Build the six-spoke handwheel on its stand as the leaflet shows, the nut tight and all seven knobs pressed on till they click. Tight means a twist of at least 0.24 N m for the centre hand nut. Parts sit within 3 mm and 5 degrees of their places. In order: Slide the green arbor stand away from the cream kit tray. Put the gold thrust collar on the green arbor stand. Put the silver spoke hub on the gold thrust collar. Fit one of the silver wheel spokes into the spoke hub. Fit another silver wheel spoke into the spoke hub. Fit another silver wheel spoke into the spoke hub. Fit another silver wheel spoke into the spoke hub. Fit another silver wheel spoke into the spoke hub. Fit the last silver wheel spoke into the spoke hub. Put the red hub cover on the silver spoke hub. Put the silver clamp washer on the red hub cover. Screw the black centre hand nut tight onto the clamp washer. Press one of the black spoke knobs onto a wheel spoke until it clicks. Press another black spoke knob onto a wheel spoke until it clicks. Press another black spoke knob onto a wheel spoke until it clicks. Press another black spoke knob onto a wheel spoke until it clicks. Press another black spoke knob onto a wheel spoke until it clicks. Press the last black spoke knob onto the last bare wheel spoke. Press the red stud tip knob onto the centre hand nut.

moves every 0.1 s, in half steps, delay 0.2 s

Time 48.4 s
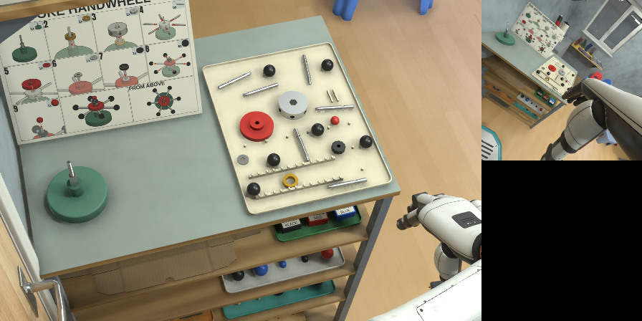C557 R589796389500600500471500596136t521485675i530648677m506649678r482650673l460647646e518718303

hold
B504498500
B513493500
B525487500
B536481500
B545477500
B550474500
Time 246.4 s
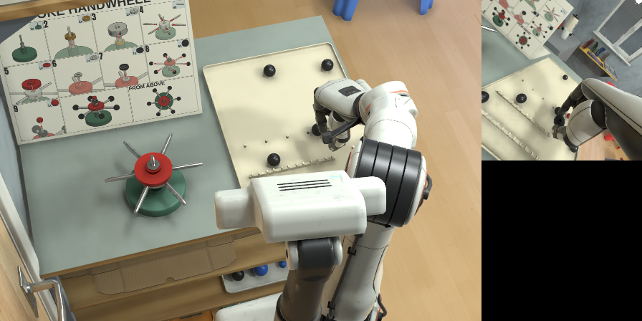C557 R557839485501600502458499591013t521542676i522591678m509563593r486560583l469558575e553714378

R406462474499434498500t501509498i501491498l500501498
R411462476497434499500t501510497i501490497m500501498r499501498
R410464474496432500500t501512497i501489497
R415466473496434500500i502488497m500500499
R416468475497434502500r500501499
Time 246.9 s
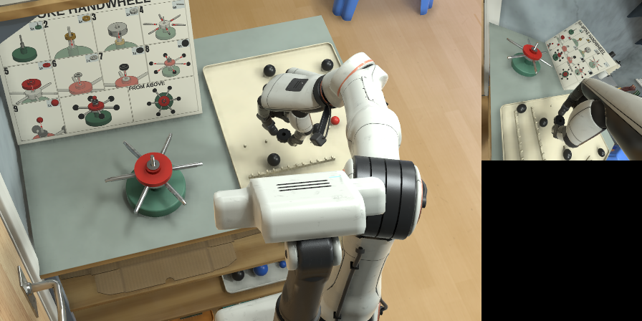C557 R532828478505600505413502549013t522543676i522590678m510564590r486561580l469559573e551713372

R417470477495434503500l500500499
R413472479494432501500
R415474478494434501500
R414474476492436502500
R410472474492434502500
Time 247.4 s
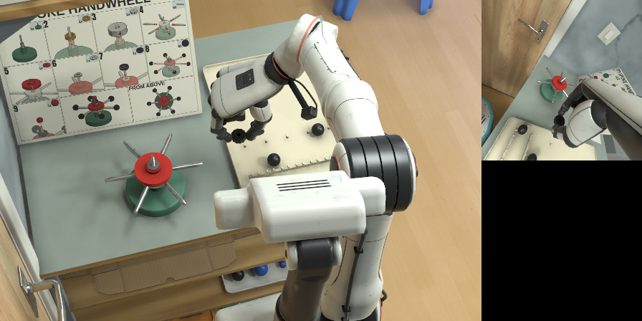C557 R508820471504600506401504487013t522543676i522590678m510564590r486561579l468559572e550714381

R405472472494434501500
R399474471494436501500
R395478471492440502500
R407488476492454502500
R426498481495468503500
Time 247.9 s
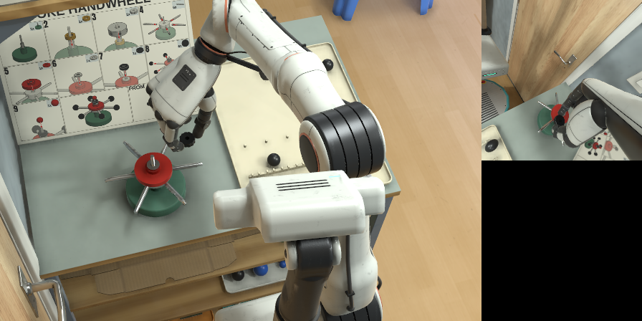C557 R482813464501600503427503432013t522543676i522590678m510564590r486561579l468559572e542717395

R452510486497482502500
R477520493
R494524497
R502522499
R503512498t501510497i501490497m500500499l501500500
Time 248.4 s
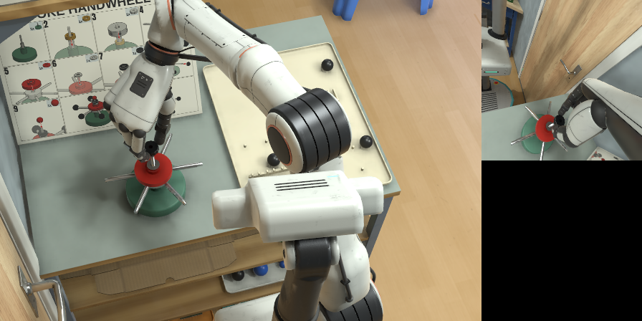C557 R467815460501600500443500418013t522543676i522590678m510564590r486561579l468559572e532722404

Rt501506499i500494499
Rt501505499i500495499m500500501r500500501l501500501
R502498499501500502500m500500502r500499502l501499502
Rt500505499m499499503
R504498500
